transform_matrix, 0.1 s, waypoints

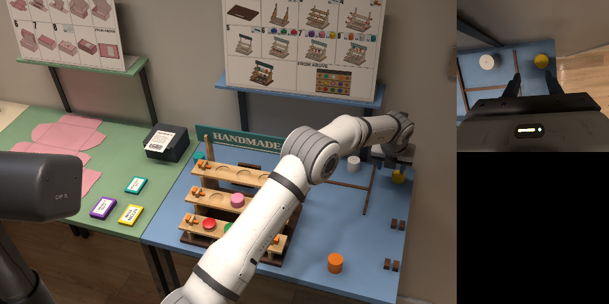R 594 -557 79, 32 -15 -94, -42 -91 0, 52. Base. Camera -417 -141 1090, 75 4 -66, -4 -99 -11
matrix: 0.848 -0.424 0.317 0.594 -0.398 -0.906 -0.145 -0.557 0.349 -0.003 -0.937 0.079; gripper: 0.052
base: 0.000 0.000 0.000

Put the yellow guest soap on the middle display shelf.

matrix: 0.859 -0.405 0.311 0.613 -0.381 -0.914 -0.139 -0.592 0.341 0.001 -0.940 0.055
base: 0.001 0.000 0.000
